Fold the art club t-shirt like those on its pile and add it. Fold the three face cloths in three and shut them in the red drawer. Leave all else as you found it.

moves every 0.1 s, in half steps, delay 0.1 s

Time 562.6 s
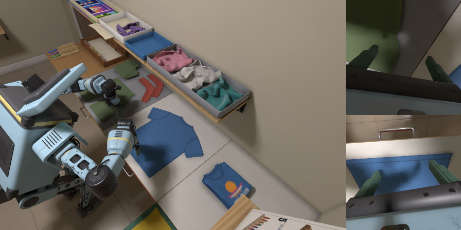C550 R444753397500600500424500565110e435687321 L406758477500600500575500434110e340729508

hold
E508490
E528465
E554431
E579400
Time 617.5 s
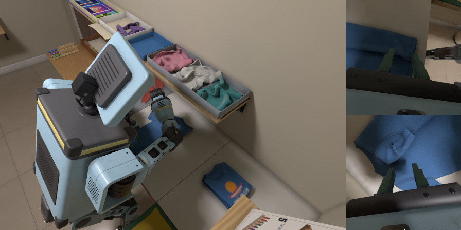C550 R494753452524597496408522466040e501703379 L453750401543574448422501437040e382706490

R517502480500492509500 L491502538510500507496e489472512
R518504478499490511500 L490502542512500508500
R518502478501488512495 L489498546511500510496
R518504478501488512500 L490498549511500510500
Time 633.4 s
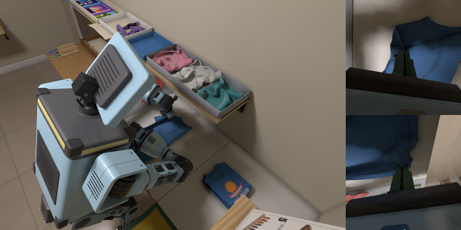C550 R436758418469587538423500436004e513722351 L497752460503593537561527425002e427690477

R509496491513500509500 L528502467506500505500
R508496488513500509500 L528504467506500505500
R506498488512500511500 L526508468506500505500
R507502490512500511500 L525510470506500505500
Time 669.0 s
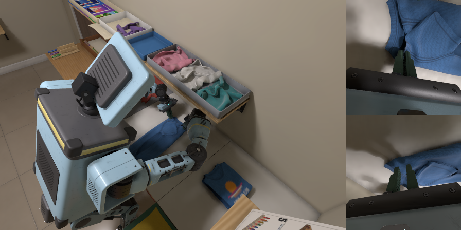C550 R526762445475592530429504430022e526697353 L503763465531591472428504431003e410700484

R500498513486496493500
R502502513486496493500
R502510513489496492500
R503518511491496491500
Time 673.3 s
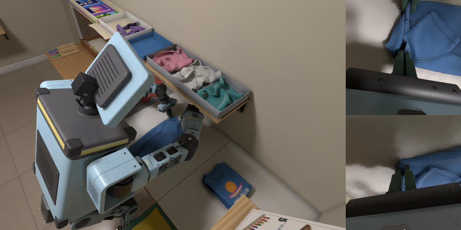C550 R524768447485598514433500426008e518697365 L503763465531591472428504431003e410700484

hold
R499508497
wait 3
R500504500
R499508497
hold
R497506496
R497504496
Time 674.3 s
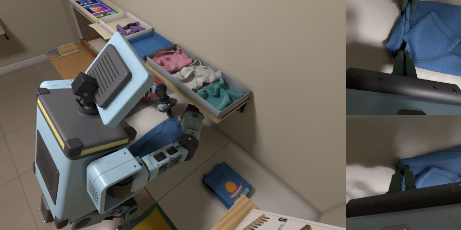C550 R524768447485598514433500426008e518697365 L503763465531591472428504431003e410700484

hold
R499502497
R499500497
R496496498503500499500
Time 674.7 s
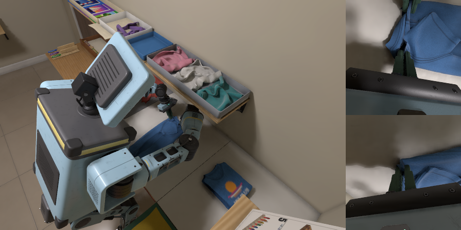C550 R523768447484598514433500426007e519697365 L503763465531591472428504431003e410700484

R496494498504500500500
R497492496506502501500
R497490496506500501500
R496488495506500501500
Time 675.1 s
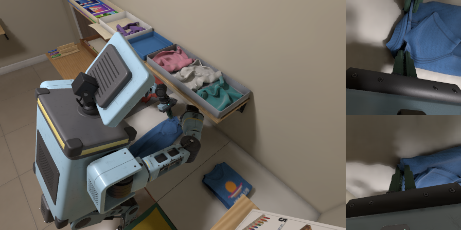C550 R523767446485597517433502426007e521697362 L503763465531591472428504431003e410700484

R497488496507500499500
R497490496506500501500
R499492497504500502500
hold
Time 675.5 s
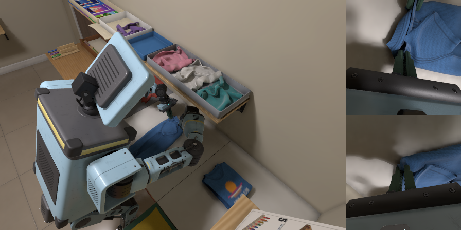C550 R522764445484596522433506426007e524696358 L503763465531591472428504431003e410700484

hold
hold
R498496499501500498500 L500496500501500498500
R498492499504500497500 L499492497502500496500
R499488497504500497500 L499488497502500496500
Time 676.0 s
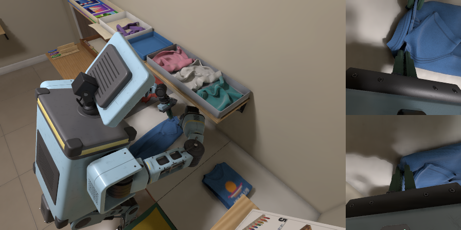C550 R522764445484596522433506426007e524696357 L503763465532591472428504431003e410700484

R497488496504500497500 L497488496504500497500
R496484495504502497500 L497484494505500496500
R493484492505502498500 L493482492505500496500
R491480491506500497500 L491480491503498495500
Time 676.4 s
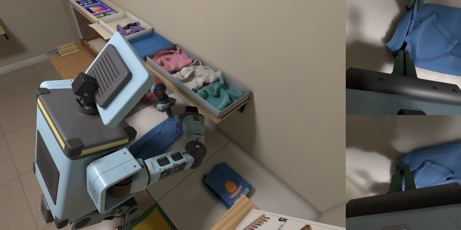C550 R521761444487596525432510427007e526695354 L503760464534590474428508431003e408699486

R490478488507500495500 L490480488504498493500
R487478486507500495500 L487480486505500494500
R486478484507500495500 L483478485505500494500
R483478480506500497500e516484470 L481478481505500494500
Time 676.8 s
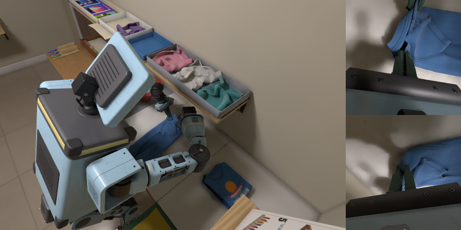C550 R519756442490595530433516428007e529693349 L501756461538590478429513431003e404698488

R479478476506502497500 L478480477505500494500
R475478471507502495500 L474480473505500494500
R471480469507500495500 L468482470505500494500
R469484468507500495500 L467484467505500494500
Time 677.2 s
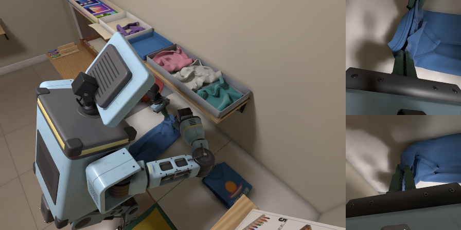C550 R515752437494593536433522429007e533690342 L496751457543588482430520432003e399696490

R468488466507500495500 L467488465505500494500e475494509
R466488462506500497500 L467488465505500494500
R464488461508502497500 L465488464505500494500
R462488460509502496500 L461490462505500494500
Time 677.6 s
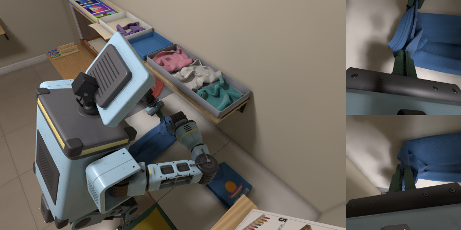C550 R508748429497591541434529431007e535690334 L488748449547587485431526432003e394695492

R461490457507500495500e506496471 L460490464506500492500
R460492459507500495500 L461492462504500493500
R462496460507500495500 L462496460505500494500
R462500460 L462498460505500496500
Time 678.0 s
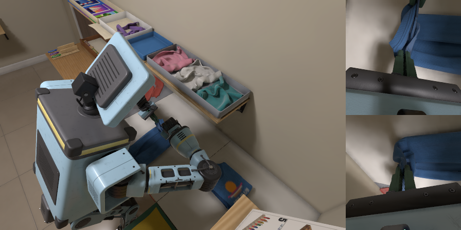C550 R499746420501588547434536434007e536690328 L480745441552585489433532433003e389697492

R467500463503500499500 L467500465502498496500
R480502478 L479502480
R493502492 L492500494
hold
